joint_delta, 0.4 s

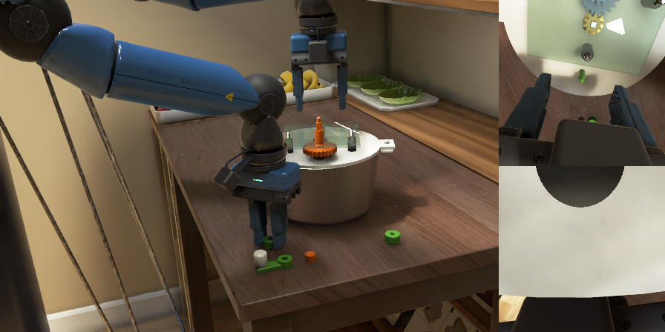R joints -5 -11 81 0 -70 -43, 330 -192 19, 0 0 -100, 74 -67 0, 23. L joints -32 19 75 0 -94 -81, 483 -33 179, 0 -1 -100, -92 38 0, 65. Torso joints 845. Base. Camera 129 -961 447, 21 91 -36, 96 -25 -8

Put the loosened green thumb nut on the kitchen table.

R500501499500500500516 B500500500
